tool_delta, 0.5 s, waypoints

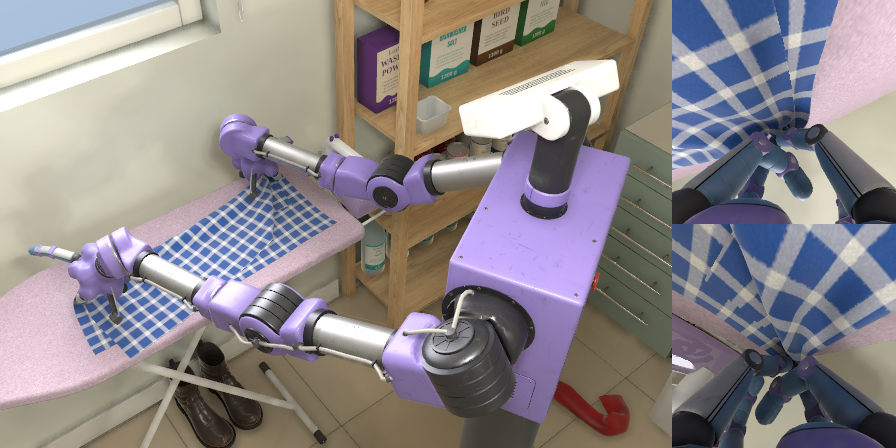R -205 1227 1487, 18 83 52, -68 -28 68, 0, tips 0 4 170, -26 0 113, 0 19 181, -59 0 179. L -601 1218 1071, -55 76 34, -36 15 -92, 0, tips 0 -2 170, -25 0 114, -1 -17 181, -139 0 161. Camera 1255, -2 69 72, 100 2 0

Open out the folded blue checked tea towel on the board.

R502525510490506502500t500504497i500500500m500484491r500500500 L495494507502493500500t500495497i500500500m501515491r500500500
